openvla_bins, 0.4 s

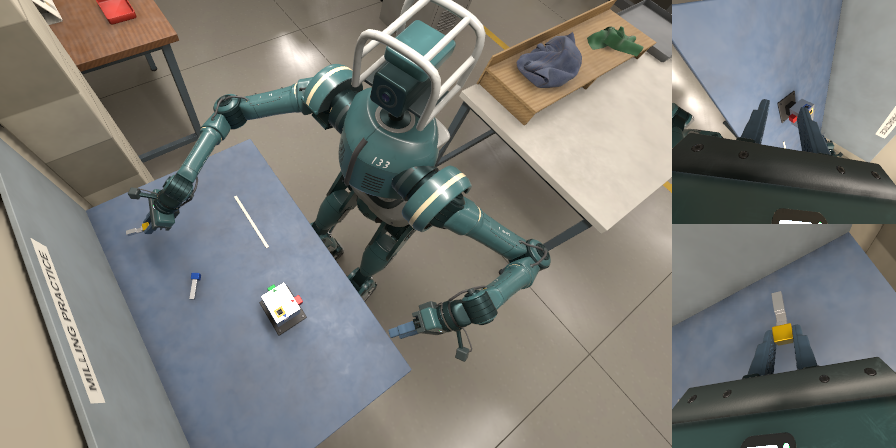R -570 6 1055, -68 49 54, -32 -87 38, 23. L 158 273 869, -77 43 48, -62 -28 -73, 38. Base. Camera 1092, 9 -43 -90

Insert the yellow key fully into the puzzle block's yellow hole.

128 128 128 128 128 128 0 128 128 128 128 128 128 88 120 170 141
